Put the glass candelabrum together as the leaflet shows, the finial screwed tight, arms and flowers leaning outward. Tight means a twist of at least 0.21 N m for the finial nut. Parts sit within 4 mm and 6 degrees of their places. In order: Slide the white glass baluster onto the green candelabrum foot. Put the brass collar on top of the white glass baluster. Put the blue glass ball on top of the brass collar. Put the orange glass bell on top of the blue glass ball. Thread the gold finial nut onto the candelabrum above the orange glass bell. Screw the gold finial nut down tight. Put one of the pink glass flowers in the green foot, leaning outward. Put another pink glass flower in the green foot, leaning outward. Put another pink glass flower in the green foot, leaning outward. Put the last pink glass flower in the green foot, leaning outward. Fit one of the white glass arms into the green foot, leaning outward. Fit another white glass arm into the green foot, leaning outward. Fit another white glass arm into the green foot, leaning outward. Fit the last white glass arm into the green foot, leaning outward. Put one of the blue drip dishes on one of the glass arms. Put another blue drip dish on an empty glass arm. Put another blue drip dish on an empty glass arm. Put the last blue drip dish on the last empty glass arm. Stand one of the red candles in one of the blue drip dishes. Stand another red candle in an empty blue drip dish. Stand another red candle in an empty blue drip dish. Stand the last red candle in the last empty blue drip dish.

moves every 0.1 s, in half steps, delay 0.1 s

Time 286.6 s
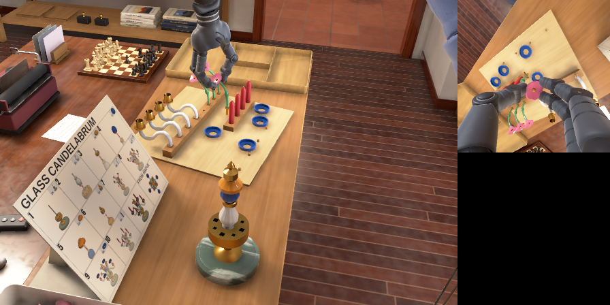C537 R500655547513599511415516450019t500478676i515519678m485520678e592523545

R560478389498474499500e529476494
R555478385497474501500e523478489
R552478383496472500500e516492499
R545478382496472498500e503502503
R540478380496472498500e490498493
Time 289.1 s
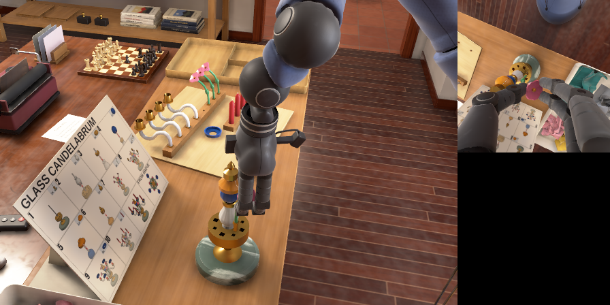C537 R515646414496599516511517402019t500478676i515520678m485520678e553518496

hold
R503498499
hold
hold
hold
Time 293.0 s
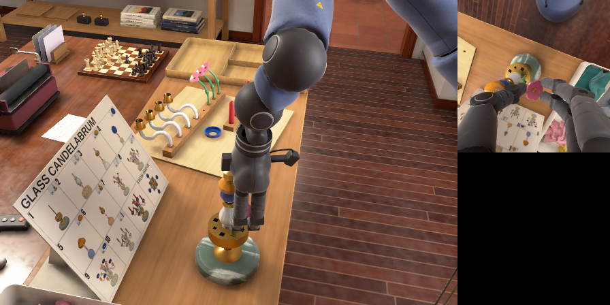C537 R514656415496599517508517402026t500475677i515523678m485524679e548524495

Rm500501500
R503494497t500497500i500503500m500504500
R504480495t500495500i500505500m500505499
R505462494i500504500
R505440494500502500500
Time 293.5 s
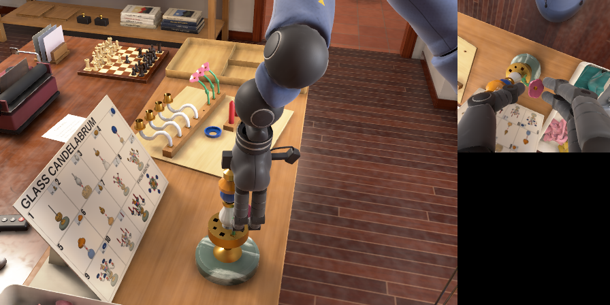C537 R514655415496599516508517402033t500472677i515526678m485527679e548523495

R503420497500508500500e528478511
R501408518500518500500e535480529
R495408544498528499500
R489426572498534499500
R484450596498534499500
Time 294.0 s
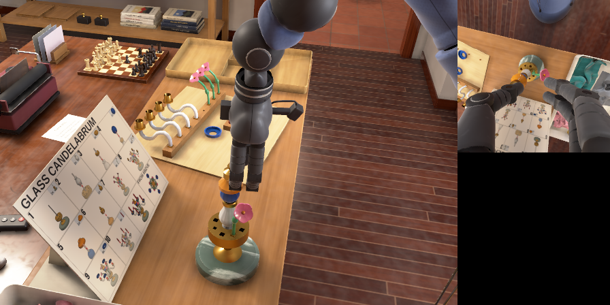C537 R513632421498599515492515401037t500469677i515529678m485530678e558516502

R480474610500532500500
R480494614501530498500e551492552
R478508615503530499500e572458524
R479512618502528501500e561474530
R482518621502526501500e538504546
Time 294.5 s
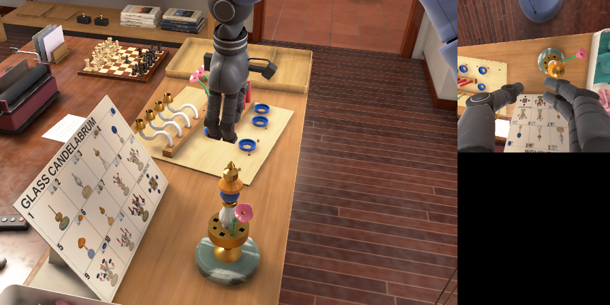C537 R506629451504599513464514408037t500469677i515529678m485530678e573514519

R478524624502526501500e533506539
R476526623502524501500e527512537
R480524621502524501500
R481524619504526500500e515512529
R480522621504526500500e513498510
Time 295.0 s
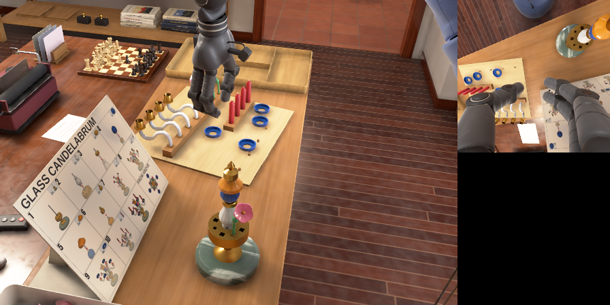C537 R500635482507599511445513418037t500469677i515529678m485530678e583518533

R480520621504526500500e509510519
R479522622504524502500e500526529
R479526622504524500500e494532528
R479526622504526500500e488528521
R480524621504526500500e485506495
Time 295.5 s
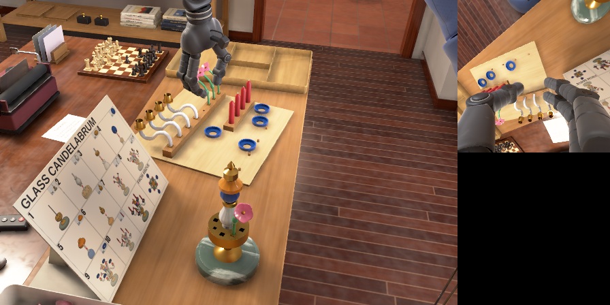C537 R492643519511599510425515436037t500469677i515529678m485530678e585521539

R481522619504524500500e478506490
R480520621504524500500e472526505
R479524622504524500500e466538513
R479526622504526500500e459544512
R480528621504526500500e454548510
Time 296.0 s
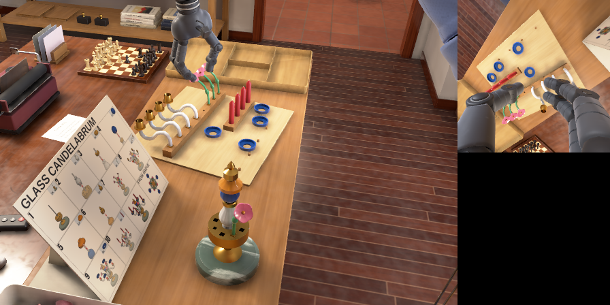C537 R485649552515599509412517456037t500469677i515529678m485530678e581526540

R481528617505524498500
R483528613507522499500
R485530601506520501500
R488532585504518500500
R491530567504514500500
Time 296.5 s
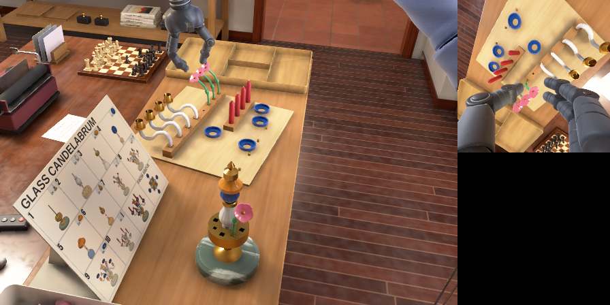C537 R479658582518598507405519477037t500469677i515529678m485530678e569538542

R494530548504508500500
R497524530504504502500
R500518513502502501500
R503508503502502501500
hold
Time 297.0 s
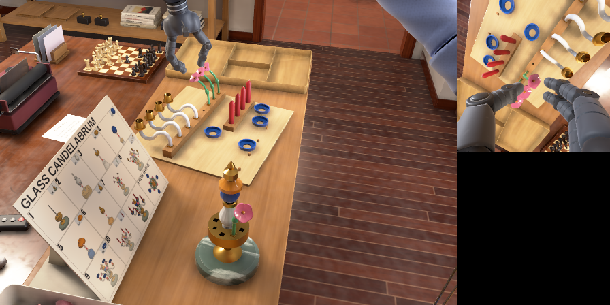C537 R478665592519598507404520483037t500469677i515529678m485530678e563547543

hold
hold
hold
R507514499
R511532501
R513540501
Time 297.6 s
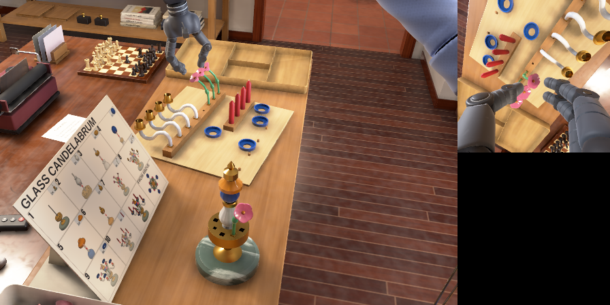C537 R478667592519598508403520484037t500469677i515529678m485530678e563548544

R513538501
R511530501
R508520502
R507508499
R503500497
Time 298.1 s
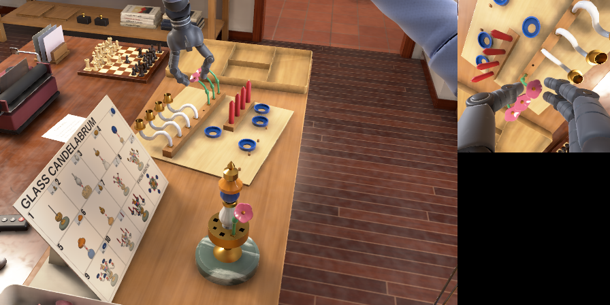C537 R480677593519598508403520484037t500469677i515529678m485530678e564553548

hold
hold
Rt500505500i500496500m500496500
Rt500506500i500495500
Rt500506500i500495500m500496500
Rt500506500i500495500m500496500
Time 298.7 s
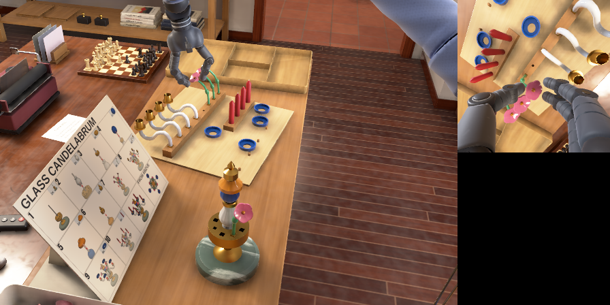C537 R480677593519598508403520484031t500473677i515526678m485527678e564553548

Rt500506500i500495500m500496500
Rt500506500i500495500m500496500
Rt500500499i500495500m500496500
Rt500499499i500500499m500495500
Rt500507497i500497498m500498499
Rt500513496i500495498m500497498
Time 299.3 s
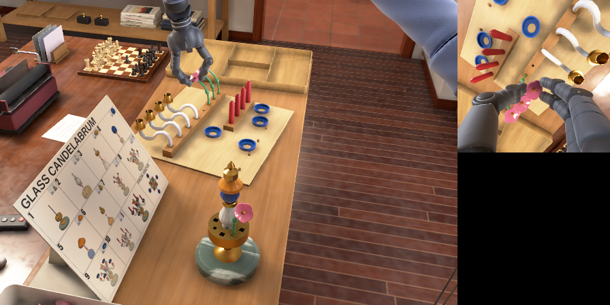C537 R480677593519598508403520484022t500476677i515520678m485521678e564553548

Rt500515496i500493498m500495498
Rt500510497m500495499
Rt500511497i500492498m500494498
Rt500511496i500491498m500493498
Rt500513495i500490497m500492497
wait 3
R503482499
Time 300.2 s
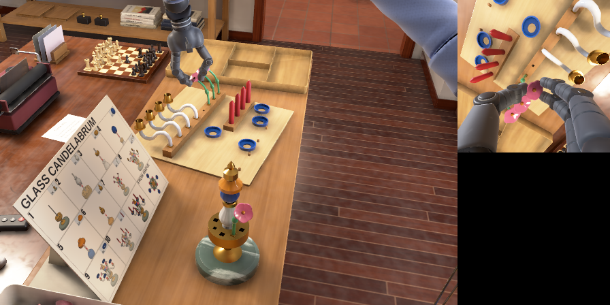C537 R480677593519598508403520484019t500480677i515520678m485521678e564553548

R503468499e487492485
R503460499
R504460495
R505462485
R506460468
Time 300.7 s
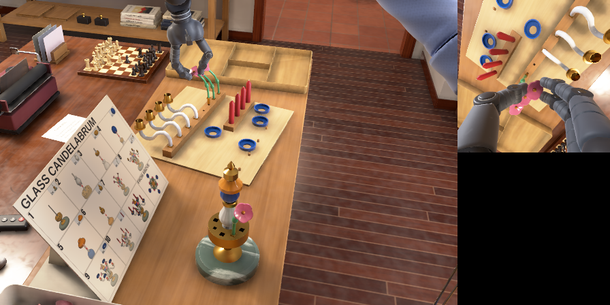C537 R480671592519598508403520484019t500480677i515521678m485522678e565549546

R506460439
R506460415
R502460395e502458468
R500466381497502501500e495454458
R498472371
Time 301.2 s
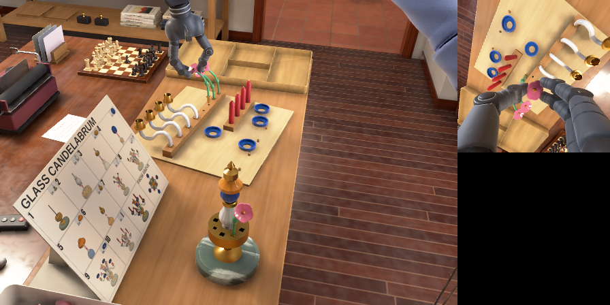C537 R480661574518598509403520484019t500480677i515521678m485522678e570538542

R498476371
R497480373498502499500
R497480373
R497482373497502501500e481490474
R498482371
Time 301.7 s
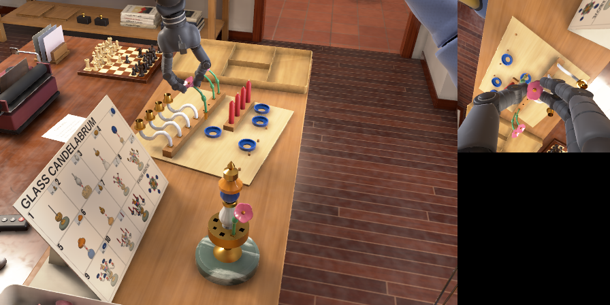C537 R479655539518598509403519485019t500480677i515521678m485522678e570530535

R496480370497502501500
R496480370
R495482372
R495482372497502501500
R498482371e467492452
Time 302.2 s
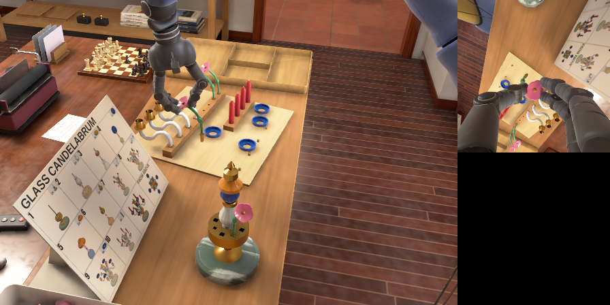C537 R478650503517598508403518486019t500480677i515521678m485522678e565526526

R498482371e464498453
R496480370e460508457
R495482372497502501500
R498482371
R500482370497502501500
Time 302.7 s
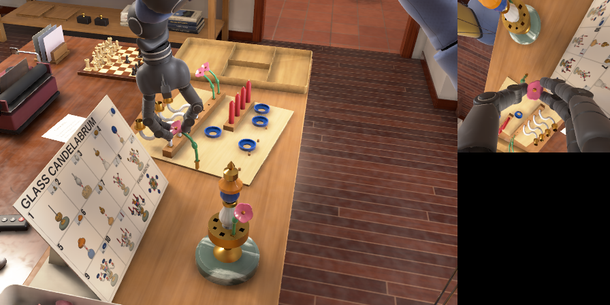C537 R477646468517598508402518487019t500480677i515521678m485522678e557523511

R506484373
R512490378
R522498394496502500500e469516471
R533504414e475520488
R542512447
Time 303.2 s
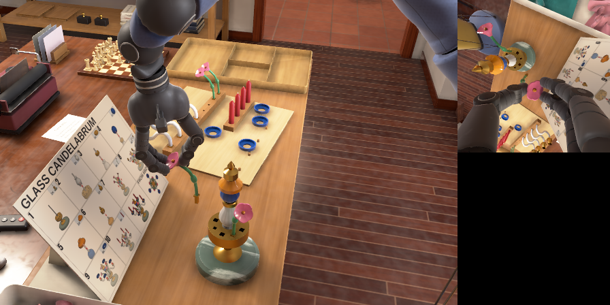C537 R479644435516598508402517488019t500480677i515521678m485522678e549522496

R545516470
R538512489
R525506498
R513502501
hold
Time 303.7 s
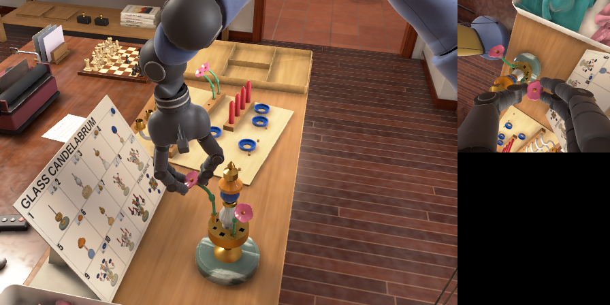C537 R489647427516598507402517488019t500480677i515521678m485522678e549524498

hold
hold
hold
hold
hold
R503500499499502502500
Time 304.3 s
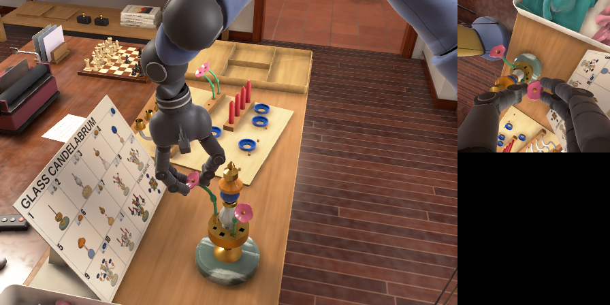C537 R489648427516598506402517488019t500480677i515521678m485522678e549524499

R504504502498504504500
R504506502
R504506502497502501500
R502506501499502502500
R502504501t500512496m500492497
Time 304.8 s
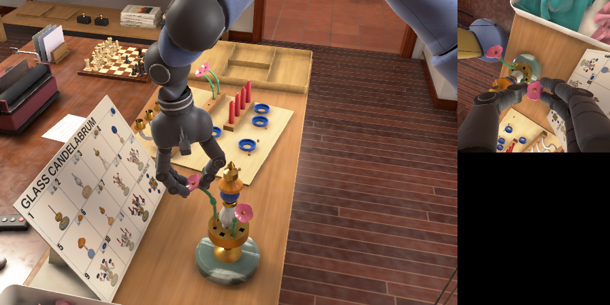C537 R489650428515599504402515490019t500480677i515521678m485522678e549526502

R505502498
R505500498
R503496499
hold
hold
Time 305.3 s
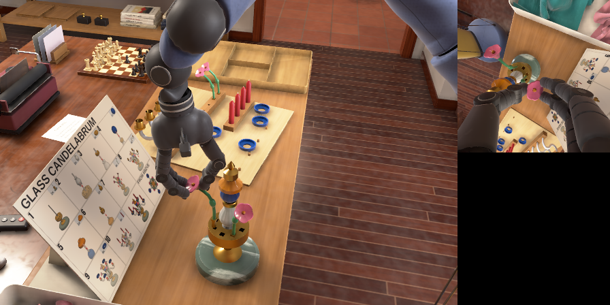C537 R489651428514599504402515491019t500480677i515521678m485521677e548526502

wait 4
R504496500498500499500
R505496498498502499500
R504496500498502499500
R503498499
R503500499
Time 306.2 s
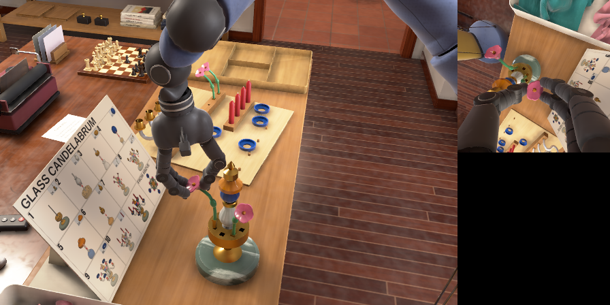C537 R490651428515599503402515491019t500480677i515521678m485521677e548527503

R503500497
Re490512502
R503500499e488520508
R503502499e486524511
R503502499e485524509
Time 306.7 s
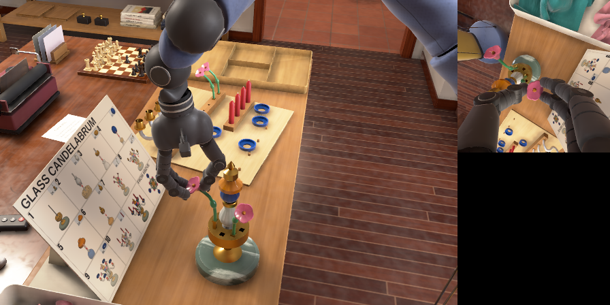C537 R490651427515599503402515491019t500480677i515521678m485521677e547529504

R503504499e487518505
R503506499
R503506499
R504508500
R504508500
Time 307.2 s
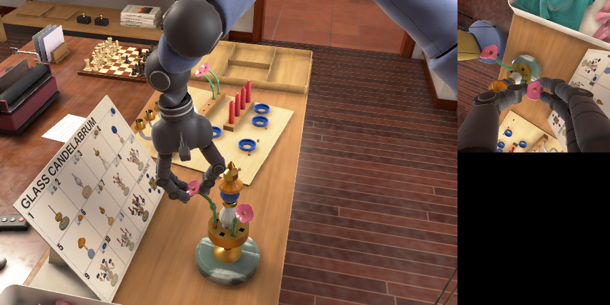C537 R489654427515599503402515491019t500480677i515521678m485521677e545532506

R503508499
R503506499
R503506499
hold
hold
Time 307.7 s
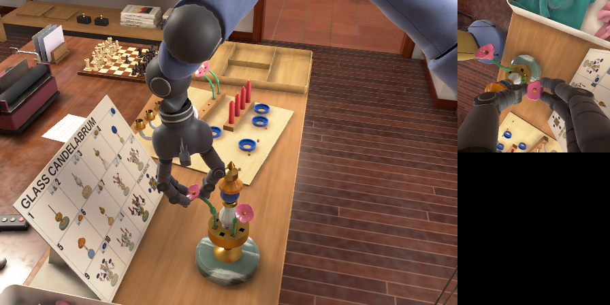C537 R490657427515599503402516491019t500480677i515521678m485521677e544533506

Rt500511496i500489496
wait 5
Rt500506498i500494498m500495499
Rt500501500i500499500m500499500
Rt500499500i500501500m500501500
Rt500497500i500503500m500503500
Rt500497500i500503500m500503500
Rm500503500
R503496499m500501500
Rt500498500m500499500
R503494499t500495500i500503500m500501500
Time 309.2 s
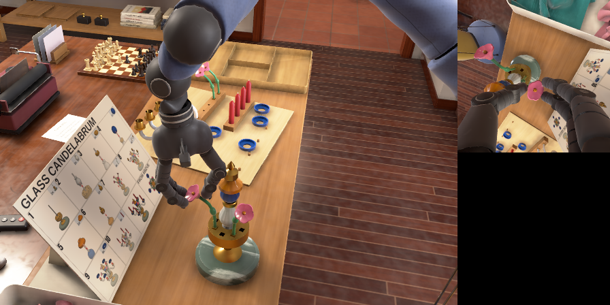C537 R489657428515599503402516491027t500476677i515524678m485525678e544533506

R501480498t500494499i500505499m500503500
R498460499m500504500
R497440507i500502500
R497430525t500499500
R499446565
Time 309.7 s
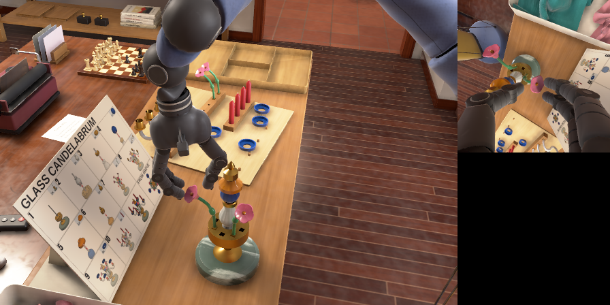C537 R488649428515599503402515491036t500470676i515529678m485528678e547530506

R499470603503498499500
R500490623e544484542
R499500627503498499500e544486542
R500504625503498499500e541484534
R501510626503498499500e539486529
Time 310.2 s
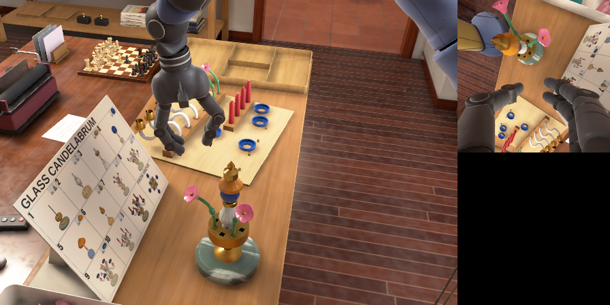C537 R487642456516599503402516490037t500470676i515529678m485529678e559526519

R501510626503498499500e532500537
R501512628503498499500e525508536
R498514629504498500500e526488514
R499512627504498500500e522488510
R500508625504498500500e517504521
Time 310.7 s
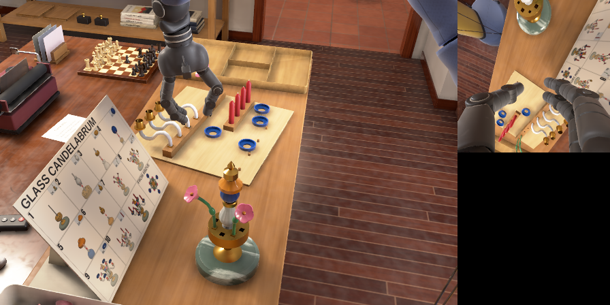C537 R486646491517598503402517489037t500470676i515529678m485529678e570524529

R501512628e511514525
R501514628504498500500e508516521
R499514627504496500500e501516518
R499512627e497518516
R501512628e492518512
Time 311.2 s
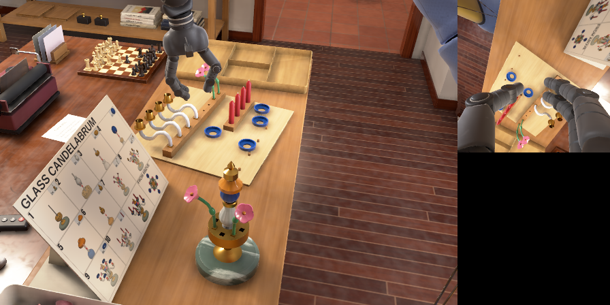C537 R485650527518598505403518487037t500470676i515529678m485529678e576526536

R501512626503498499500
R499510627
R499514627504498500500
R501516628
R501516626504498500500
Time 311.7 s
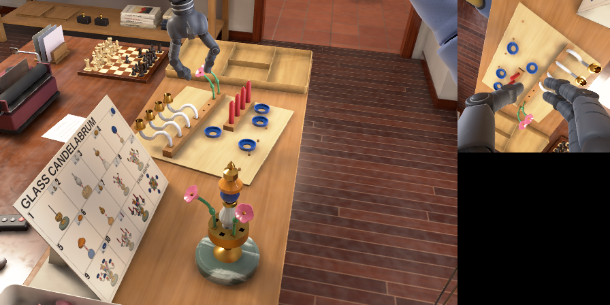C537 R484654562519598505403519486037t500470676i515529678m485529678e574531540

R500518619504496500500e460540501
R500522606e458544500
R500522590e461548504
R501524571
R503524552
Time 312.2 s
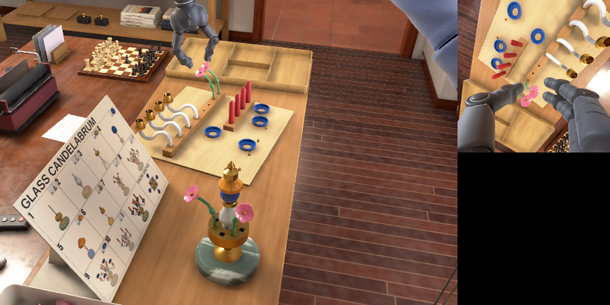C537 R483660593519598506403520484037t500470676i515529678m485529678e567540542

R503522532
R502516514502498501500
hold
hold
R503496497
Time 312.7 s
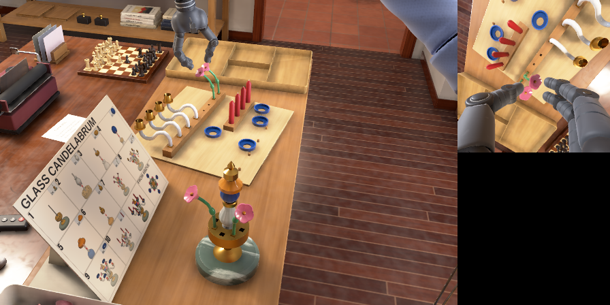C537 R483666602519598507403520484037t500470676i515529678m485529678e564546543

hold
R503498499
hold
hold
hold
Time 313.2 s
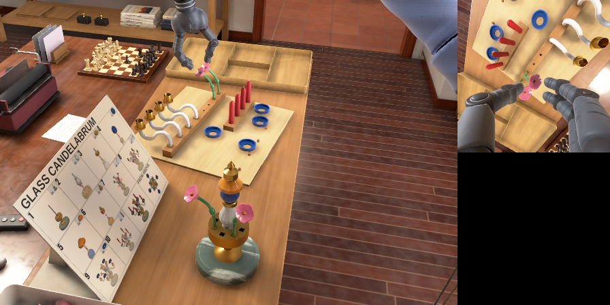C537 R482666602519598507403520484037t500470676i515529678m485529678e564546543

R505512498
R507528499
R508536502
R508534502
R509528500
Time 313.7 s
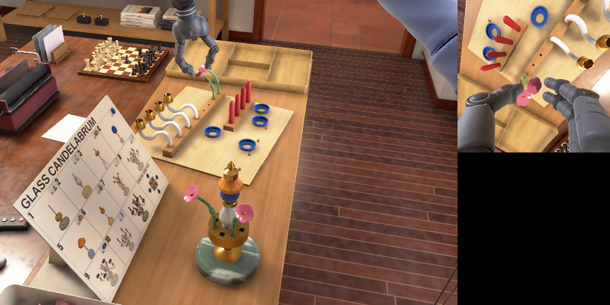C537 R483673602519598507403520484037t500470676i515529678m485529678e564548546

R507518499
R505506498
hold
hold
Rt500504500i500495500m500496500
hold
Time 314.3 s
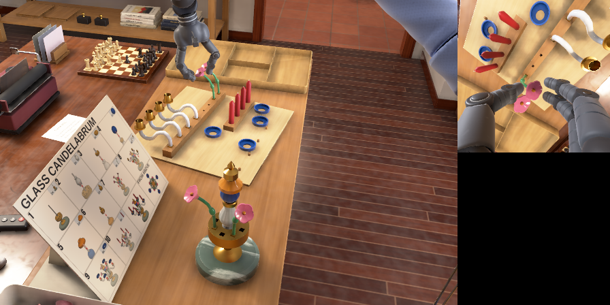C537 R484677602519598507403520484037t500470676i515529678m485529678e565551548

Rt500505500i500495500m500496500
Rt500504500i500495500m500496500
Rt500504500i500495500m500496500
Rt500504500i500495500m500496500
Rt500504500i500495500m500496500
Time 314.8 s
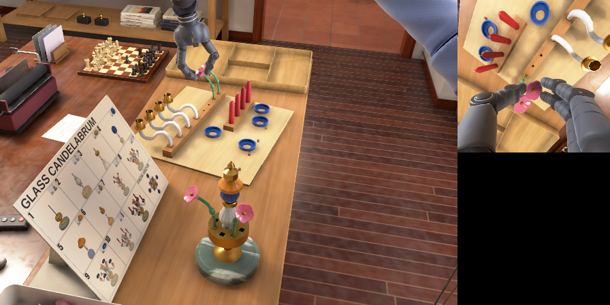C537 R484677602519598507403520484024t500476676i515521678m485523678e565551548

Rt500501500i500499500m500499500
Rt500504498i500496498m500497499
Rt500509497i500493497m500494498
Rt500512496i500491497m500492497
Rt500511496
Rt500511496i500491497m500491497
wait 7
R504482500
R503468499
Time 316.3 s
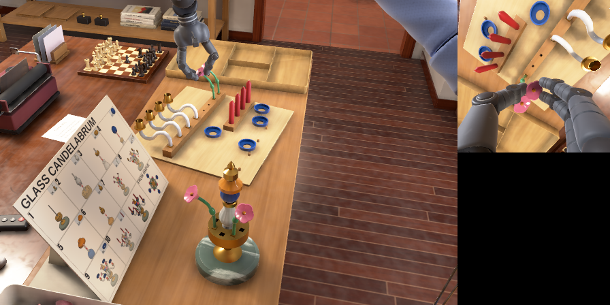C537 R484677602519598507403520484019t500478676i515519678m485521678e565551548

R503462499
R503460497500498500500
R507456490498488499500
R510448478496474500500
R519440458492460503500e524448482
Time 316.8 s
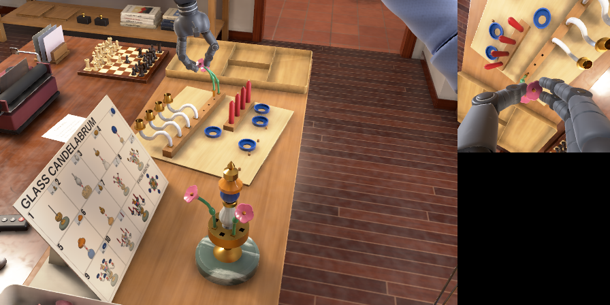C537 R484668601519598507404520480019t500478676i515519678m485521678e566545545

R527436437489448504500
R535440415488438503500
R539450395488432503500
R543462383488432503500
R544470380489432504500e558442480
